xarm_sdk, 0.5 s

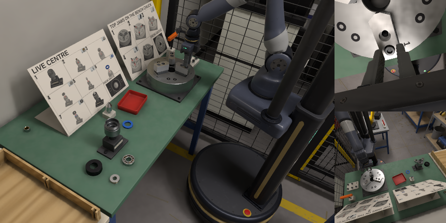R 408 190 146, 0 0 -100, 29 -96 0, 22. Base. Camera -291 1123 863, 47 -57 -67, -70 -71 11
arm.set_servo_cartesian([408.0, 190.0, 146.1, -179.9, 0.1, 16.7])
arm.set_gripper_position(169)
base.move(0.0, 0.0, 0.0)

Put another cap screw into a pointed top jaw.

arm.set_servo_cartesian([479.9, 112.8, 143.1, -179.9, 0.1, 16.7])
base.move(0.1, -0.2, 0.0)
